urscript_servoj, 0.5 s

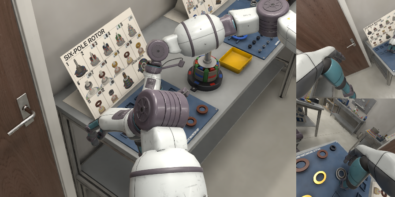R joints 115 37 -102 83 126 -60 -70, 754 -81 58, 0 0 -100, -21 98 0, 64, tips 21 16 153, 33 100 155, 9 101 154. L joints 123 75 -59 122 -96 95 -135, 585 357 437, 0 0 -100, -100 0 0, 119, tips 21 14 152, 30 -130 154, 6 -130 154. Torso joints 448. Camera 219 852 1242, 36 -60 -72, -86 -51 0
servoj([2.0109, 0.6484, -1.7808, 1.4460, 2.1971, -1.0454, -1.2203]) # right
rq_move(118) # right
set_thumb([0.021, 0.016, 0.153]) # right
set_index([0.033, 0.100, 0.155]) # right
set_middle([0.009, 0.101, 0.154]) # right
servoj([2.1412, 1.3015, -1.0287, 2.1317, -1.6740, 1.6625, -2.3537]) # left
rq_move(0) # left
set_thumb([0.021, 0.014, 0.152]) # left
set_index([0.030, -0.130, 0.154]) # left
set_middle([0.006, -0.130, 0.154]) # left
set_torso([0.448])

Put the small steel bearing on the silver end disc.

servoj([1.9775, 0.6401, -1.7763, 1.4279, 2.1844, -1.0343, -1.2365]) # right
rq_move(122) # right
set_thumb([0.021, 0.018, 0.153]) # right
set_index([0.033, 0.098, 0.155]) # right
set_middle([0.009, 0.099, 0.154]) # right
servoj([2.1403, 1.3014, -1.0291, 2.1319, -1.6745, 1.6622, -2.3533]) # left
